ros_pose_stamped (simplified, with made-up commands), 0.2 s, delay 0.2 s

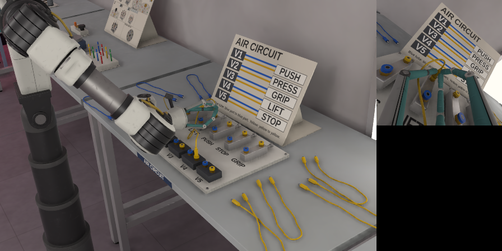R 608 28 67, 97 20 -15, 21 -97 11, 5, tips 0 -12 198, 7 6 198, -1 5 197. Base. Camera -86 -1457 902, 32 82 -48, 91 -40 -7
pose: {position: {x: 0.6083, y: 0.0283, z: 0.0669}, orientation: {x: -0.749, y: -0.119, z: -0.651, w: 0.028}}
gripper: {position: 0.0047}
thumb: {thumb_x: 0.0000, thumb_y: -0.0117, thumb_z: 0.1979}
index: {index_x: 0.0067, index_y: 0.0059, index_z: 0.1978}
middle: {middle_x: -0.0012, middle_y: 0.0055, middle_z: 0.1967}
base: {forward: 0.0000, left: 0.0000, turn_left: 0.000}

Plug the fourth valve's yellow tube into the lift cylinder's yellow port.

pose: {position: {x: 0.6094, y: 0.0262, z: 0.0710}, orientation: {x: -0.751, y: -0.120, z: -0.649, w: 0.025}}
gripper: {position: 0.0344}
thumb: {thumb_x: 0.0000, thumb_y: 0.0152, thumb_z: 0.1868}
index: {index_x: -0.0239, index_y: -0.0133, index_z: 0.1807}
middle: {middle_x: 0.0238, middle_y: -0.0133, middle_z: 0.1814}
base: {forward: 0.0001, left: -0.0002, turn_left: 0.000}
